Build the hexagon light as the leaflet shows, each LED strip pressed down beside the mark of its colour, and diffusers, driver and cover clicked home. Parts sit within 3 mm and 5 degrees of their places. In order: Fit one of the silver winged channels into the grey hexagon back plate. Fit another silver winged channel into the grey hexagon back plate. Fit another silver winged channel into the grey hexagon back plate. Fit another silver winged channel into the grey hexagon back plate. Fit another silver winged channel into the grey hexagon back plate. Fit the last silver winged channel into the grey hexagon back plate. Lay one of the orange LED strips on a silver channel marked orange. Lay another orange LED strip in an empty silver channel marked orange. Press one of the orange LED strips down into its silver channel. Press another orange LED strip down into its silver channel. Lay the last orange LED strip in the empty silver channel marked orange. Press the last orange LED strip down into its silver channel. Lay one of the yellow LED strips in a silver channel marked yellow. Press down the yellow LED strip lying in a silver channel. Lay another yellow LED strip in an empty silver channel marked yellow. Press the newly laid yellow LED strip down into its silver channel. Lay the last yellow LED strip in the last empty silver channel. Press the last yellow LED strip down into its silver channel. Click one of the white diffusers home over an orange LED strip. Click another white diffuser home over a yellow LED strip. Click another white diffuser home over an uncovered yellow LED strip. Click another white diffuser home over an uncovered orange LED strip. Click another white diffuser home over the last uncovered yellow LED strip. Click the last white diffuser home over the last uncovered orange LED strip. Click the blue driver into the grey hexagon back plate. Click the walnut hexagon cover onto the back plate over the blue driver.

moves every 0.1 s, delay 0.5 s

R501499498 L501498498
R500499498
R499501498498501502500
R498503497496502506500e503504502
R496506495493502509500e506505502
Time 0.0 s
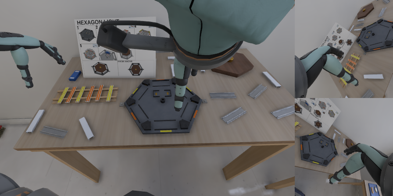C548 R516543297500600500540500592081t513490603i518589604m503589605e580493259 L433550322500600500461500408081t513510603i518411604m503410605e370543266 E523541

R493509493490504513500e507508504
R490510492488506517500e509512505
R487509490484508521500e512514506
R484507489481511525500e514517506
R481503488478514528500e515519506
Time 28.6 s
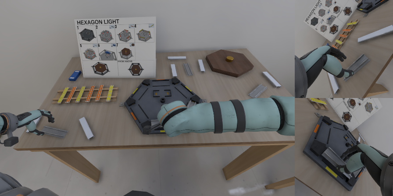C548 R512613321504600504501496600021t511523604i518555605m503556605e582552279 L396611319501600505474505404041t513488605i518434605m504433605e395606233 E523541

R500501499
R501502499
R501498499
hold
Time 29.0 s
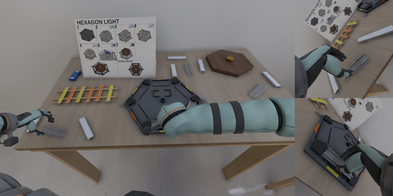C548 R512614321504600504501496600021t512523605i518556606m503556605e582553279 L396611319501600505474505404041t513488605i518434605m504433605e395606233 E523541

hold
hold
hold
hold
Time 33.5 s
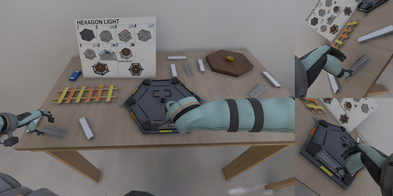C548 R517608321496600504499496600037t513515605i518564606m504564605e590550275 L396611319501600505474505404041t513488605i518434605m504433605e395606233 E523541

R542487500501490500500
R539489501501490500500
R535489502501491499500
R529491501501492499500
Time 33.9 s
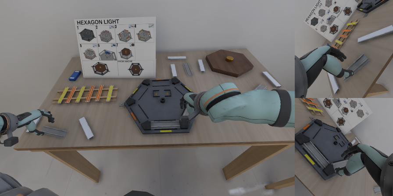C548 R532598321497600505484495599040t512513605i518566606m504566605e605544265 L396611319501600505474505404041t513488605i518434605m504433605e395606233 E523541

R522493501500494499500
R515495500500496499500e504495492
R509497499
hold
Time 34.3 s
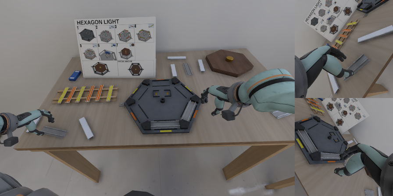C548 R550592322496600505469494595041t512512605i518566606m504566605e617541252 L396611319501600505474505404041t513488605i518434605m504433605e395606233 E523541

R501499499500500500500
hold
hold
hold
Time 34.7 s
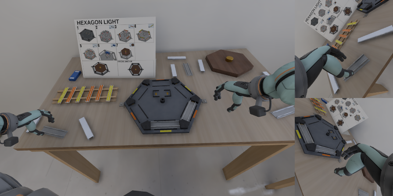C548 R560590323497600505460494591041t512512605i518566606m504566605e621539245 L396611319501600505474505404041t513488605i518434605m504433605e395606233 E523541

L500501499
L500503500
L500504500
L500504499
L500504499
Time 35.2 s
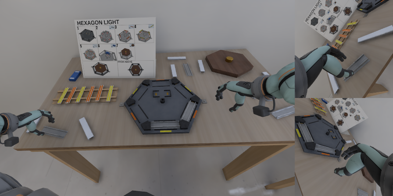C548 R562590323497600505460494591041t512512605i518566606m504566605e621539244 L396612319501600505474505404041t513488605i518434605m504433605e395606233 E523541

L500504499
L500504499
L500504500
L500504500
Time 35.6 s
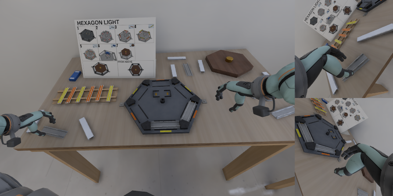C548 R562590323497600505460494591041t512512605i518566606m504566605e621539245 L396614319501600505474505404041t513488605i518434605m504433605e396607233 E523541

L500503499
L500503498
L500504498
L500504499
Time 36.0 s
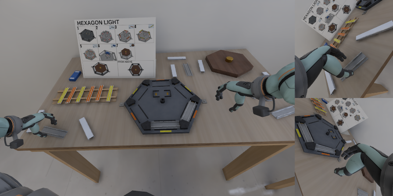C548 R562590323497600505460494591041t512512605i518566606m504566605e621539245 L396616319501600505474505404041t513488605i518434605m504433605e398609233 E523541

L500504499
L500503499
L500501499500499500500
L500500499e504504502
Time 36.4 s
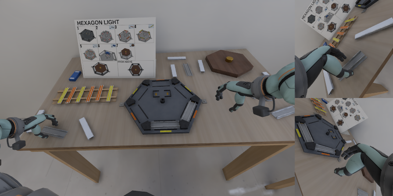C548 R562590323497600505460494591041t512512605i518566606m504566605e621539245 L396619319501600505474505404041t513488605i518434605m504433605e400610233 E523541

L500500499
L500500499
L500500499
hold
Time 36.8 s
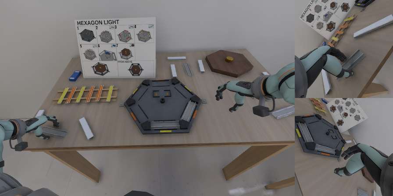C548 R562590323497600505460494591041t512512605i518566606m504566605e621539245 L396621319501600505474505403041t513488605i518434605m504433605e401611232 E523541

L500498499
hold
L500499499
hold
hold
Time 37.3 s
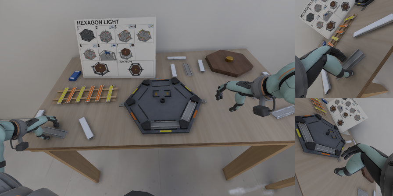C548 R562590323497600506460494591041t512512605i518566606m504566605e621539245 L395621319501600505475505403041t513488605i518434605m504433605e402612233 E523541

hold
Lt500495500i500505500m500505500
Lt500489500i500511500m500511500
L500498499t500488500i500512500m500512500
Lt500498500i500501500m500501500
Lt500494498i500504499m500502499
Lt501493498i500504499m500502499
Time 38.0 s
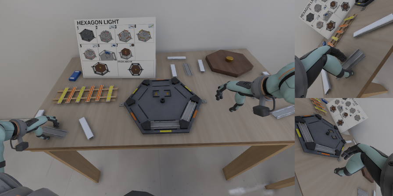C548 R562590323497600505460494591041t512512605i518566606m504566605e621539244 L395621319501600505475505403041t513488605i518434605m504433605e402612233 E523541

Li500506499m500504499
hold
hold
L500495499t500494499
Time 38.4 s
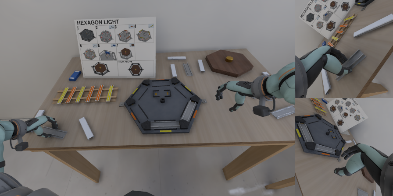C548 R562590323497600505460494591041t512512605i518566606m504566605e621539244 L395621319501600505475505403023t513479605i518444606m504443606e402612233 E523541

L501492499
L504487499500501500500
L507481500500502500500
L515478502500504500500
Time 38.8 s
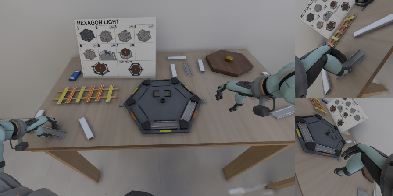C548 R562590323497600505460494591041t512512605i518566606m504566605e621539244 L395621319501600505475505403021t513477604i518444605m504444605e402612233 E523541

L523479503501506501500e487492510
L531481505501508501500
L536484507500509501500e489494519
L538487508500510501500
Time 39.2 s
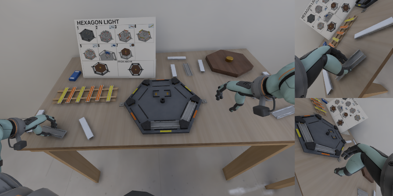C548 R562590323497600505460494591041t512512605i518566606m504566605e621539244 L396618319501600505474505403021t513477604i518445605m504444605e400610233 E523541

L539490508501510500500
L540493507501510500500e498499525
L540495507500511500500
L540496508500511500500e501500531
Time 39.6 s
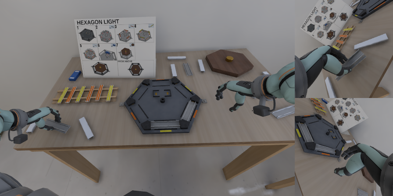C548 R562589323497600505460494591041t512512605i518566606m504566605e621538244 L406609321500600505466505406021t513477604i518445605m504444605e393605237 E523541

L540497509501510501500
L541497508501510501500
L541497507501510500500e509501534
L540498507501510500500
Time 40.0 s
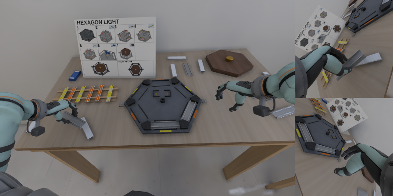C548 R562589323497600505460494591041t512512605i518566606m504566605e621539244 L423606325499600506452504412020t513477604i518445605m504444605e390604247 E523541

L540499507501511500500e516502534
L540500508500511500500
L540501509500510501500e523503532
L539501508501510501500
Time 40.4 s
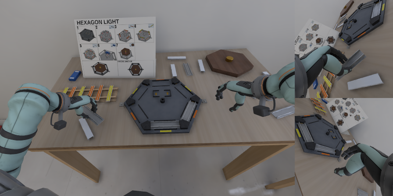C548 R561589323497600505460494591041t512512605i518566606m504566605e621538244 L441605329498600506439503421020t513477604i518445605m504444605e391603261 E523541

L539501506501510500500
L536504505501510500500e527507521
L532507505500509500500
L525509504500506500500
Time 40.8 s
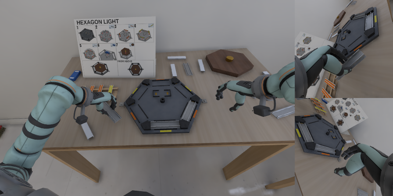C548 R561589322497600505460494591041t512512605i518566606m504566605e621538244 L459605332498600506427503432020t513477604i518445605m504444605e397603276 E523541

L517509502501504500500
L509507500501503499500
L504505499
hold
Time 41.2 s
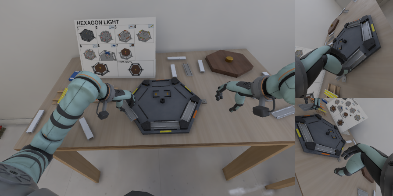C548 R561590322497600505460494591041t512512605i518566606m504566605e621539244 L476607336496600508417501444020t513477604i518445605m504444605e408605288 E523541

hold
hold
L499499500
L499500501500500499500
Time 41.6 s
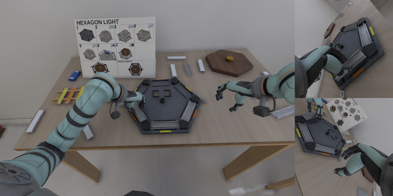C548 R561589322497600505460494591041t512512605i518566606m504566605e621538244 L484612337497600508413501450020t513477604i518445605m504444605e414608289 E523541

L500501501501499498500
L500500501501499498500
L499500501
L499502500e504504496
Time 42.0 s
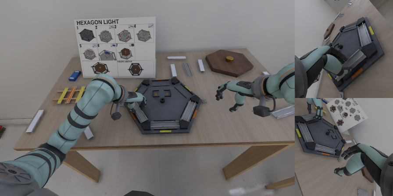C548 R561589322497600505460494591041t512512605i518566606m504566605e621538244 L485613337497600508413502450020t513477604i518445605m504444605e414608289 E523541

L500503498
L501501498
L501499498
L501499497
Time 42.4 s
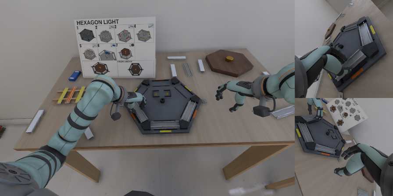C548 R561589322497600505460494591041t512512605i518566606m504566605e621538244 L485613338500600509414504449020t513477604i518445605m504444605e415609287 E523541

L501500498499500499500
L500500499497500498500
L499500500496500498500
L499500500497500498500
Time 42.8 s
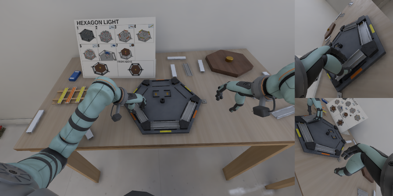C548 R561590322497600505460494591041t512512605i518566606m504566605e621539244 L485615338500600509414504449020t513477604i518445605m504444605e416611286 E523541

L499500500498500498500
L499501499498500499500
L499501499
L499501499499500499500
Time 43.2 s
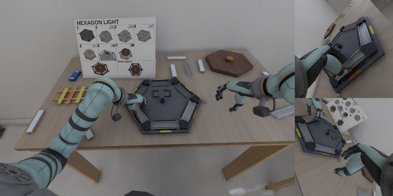C548 R561590322497600505460494591041t512512605i518566606m504566605e621538244 L485616337501600506414504449020t513477604i518445605m504444605e416611285 E523541

hold
L500499499
hold
hold
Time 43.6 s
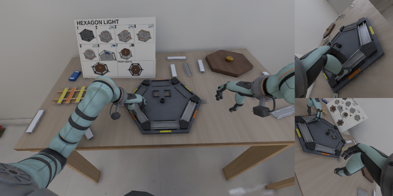C548 R561590322497600505460494591041t512512605i518566606m504566605e621538244 L485617337503600502414504449020t513477604i518445605m504444605e415611285 E523541

Lt500497500i500502500m500501500
Lt501500500i500501500m500501500
Lt500501500i500499500m500499500
Lt500502500i500498500m500498500
Lt500503500i500497500m500497500
Lt500504500i500497500m500497500
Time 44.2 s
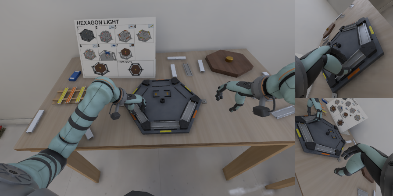C548 R561590323497600505460494591041t512512605i518566606m504566605e621539244 L485617338504600501414504449020t513477604i518445605m504444605e415611285 E523541

Lt500506500i500497500m500497500
Lt500506500
Lt500505500
Lt500502500i500499500
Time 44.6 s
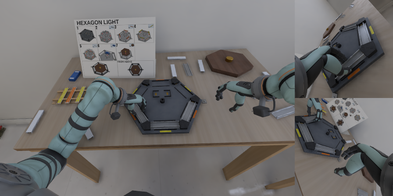C548 R561590322497600505460494591041t512512605i518566606m504566605e621539244 L485617338504600501414504449023t513478604i518442606m504442605e415611285 E523541

Lt500499500i500499500m500499500
Lt500499500
hold
hold
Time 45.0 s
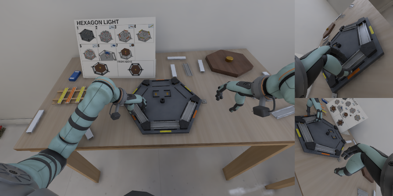C548 R561590322497600505460494591041t512512605i518566606m504566605e621538244 L485617337504600501414504449032t512483604i518439606m504439605e415611285 E523541

L500496499
L500492499
L498486499
L496480498500499500500t500501500i500499500m500499500
L493474496e492488513
L489470494500498500500i500498500m500499500
L483468493t500501500m500499500
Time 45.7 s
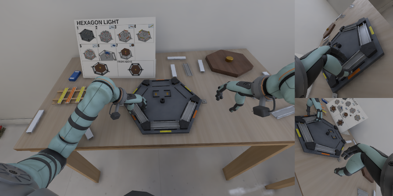C548 R561590322497600505460494591041t512512605i518566606m504566605e621538244 L485616337504600501414504449033t513484604i518438606m504438605e415611285 E523541

L479467492500498500500t500502500i500498500m500498500e478477508
L475469491500497500500
L474472489500496500500t500502500i500498500m500498500
L475474489500497500500
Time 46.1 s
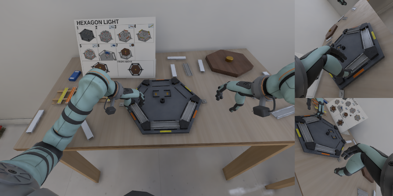C548 R561590322497600505460494591041t512512605i518566606m504566605e621538244 L482607336504600502415505448034t512484604i518438606m504437605e412606289 E523541

L477475491500497500500t500502500i500498500m500498500e480480497
L481479492m500499500
L485484493500498501500
L489489495
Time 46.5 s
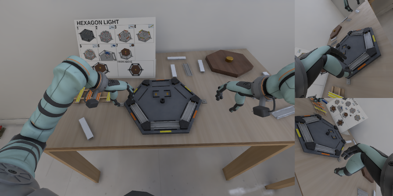C548 R561590322497600505460494591041t512512605i518566606m504566605e621539244 L473593333504600503417505444038t512486604i518436606m504435605e402597293 E523541

L494493496500499500500
L497496498
L499498499
hold
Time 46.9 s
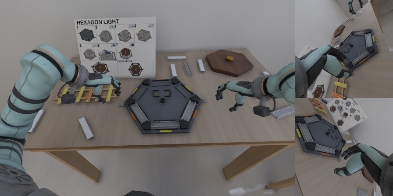C548 R561589322497600505460494591041t512512605i518566606m504566605e621538244 L463584330504600503419505441041t512487604i518434606m504434605e392587290 E523541

hold
hold
B501498505
B502495514
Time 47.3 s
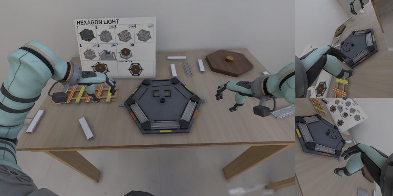C548 R561589322497600505460494591041t512512605i518566606m504566605e621538244 L461581329504600503420505440041t512488604i518434606m504434605e389584289 E523541

B503493523
B505490532
B506486540
B507484548
B509482556
B510479563
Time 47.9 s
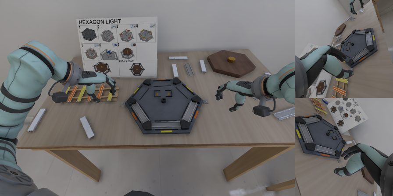C548 R562589322497600505460494591041t512512605i518566606m504566605e621538244 L461582329504600503420505440041t512488604i518434606m504434605e389584289 E523541

B511477568
B512477572
B513476576
L500499499 B513475577
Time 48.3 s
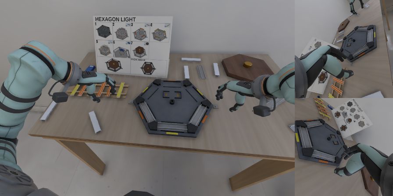C548 R562589322497600505460494591041t512512605i518566606m504566605e621538244 L461582329504600503420505440041t512488604i518434606m504434605e389584289 E523541

B513474578
B512474578
B512475577
B512476574
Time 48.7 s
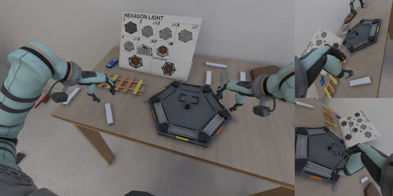C548 R561589323497600505460494591041t512512605i518566606m504566605e621538244 L461582329504600503420505440041t512488604i518434606m504434605e389584289 E523541

B512477571
B511478566
B509480560
B508483553
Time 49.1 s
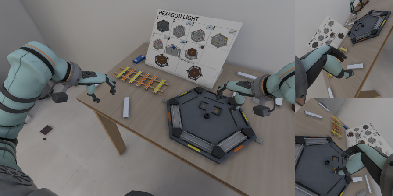C548 R561589322497600505460494591041t512512605i518566606m504566605e621538244 L461582329504600503420505440041t512488604i518434606m504434605e389585289 E523541

B507485545
B506488537
B505491528
B503494519
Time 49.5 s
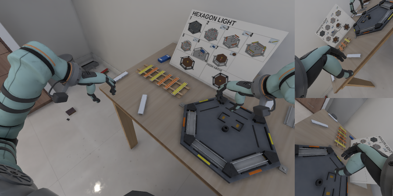C548 R561589323497600505460494591041t512512605i518566606m504566605e621538244 L461582329504600503420505440041t512488604i518434606m504434605e389585289 E523541

B501497510
hold
hold
hold
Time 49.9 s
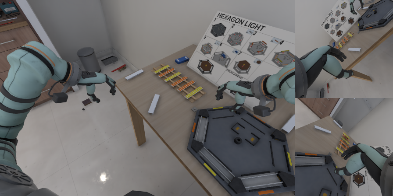C548 R561589322497600505460494591041t512512605i518566606m504566605e621538244 L461582329504600503420505440041t512488604i518434606m504434605e389585289 E523541

hold
hold
E491501
E467503
